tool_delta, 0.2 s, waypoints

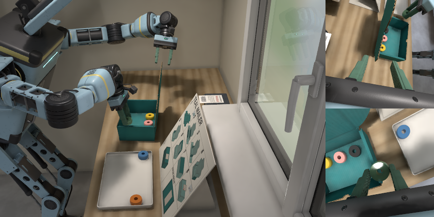R -169 754 1200, 25 97 -6, -19 -1 -98, 42. L -14 631 1514, -16 78 -61, -99 -15 6, 50. Base. Camera 876, -1 51 86, 100 2 0

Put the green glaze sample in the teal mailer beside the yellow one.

R499437496502500495492 L500500499500500500500 B500500500
